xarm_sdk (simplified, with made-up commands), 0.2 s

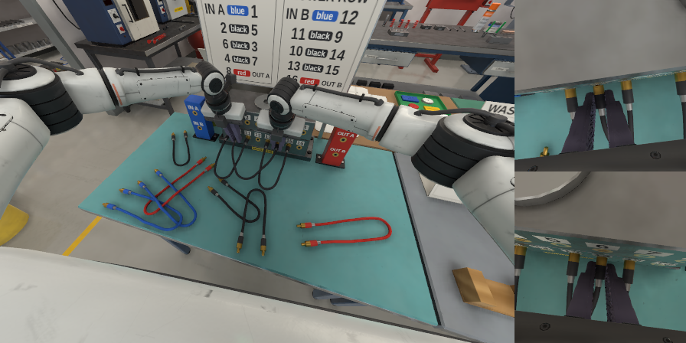R 613 22 923, 37 2 -93, -11 -99 -6, 15. L 630 182 922, 27 -10 -96, -11 -99 7, 15. Base. Head 10 52. Camera 144 13 1362, 61 11 -79, 17 -98 0
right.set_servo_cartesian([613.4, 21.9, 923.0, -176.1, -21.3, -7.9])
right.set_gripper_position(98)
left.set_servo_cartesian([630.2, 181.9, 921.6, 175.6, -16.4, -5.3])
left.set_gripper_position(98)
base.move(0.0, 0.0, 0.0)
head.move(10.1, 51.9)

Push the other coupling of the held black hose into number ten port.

right.set_servo_cartesian([610.0, 22.8, 924.4, -175.7, -22.1, -7.8])
right.set_gripper_position(2)
left.set_servo_cartesian([626.0, 183.2, 922.7, 175.7, -15.9, -5.3])
left.set_gripper_position(2)
head.move(10.0, 51.8)
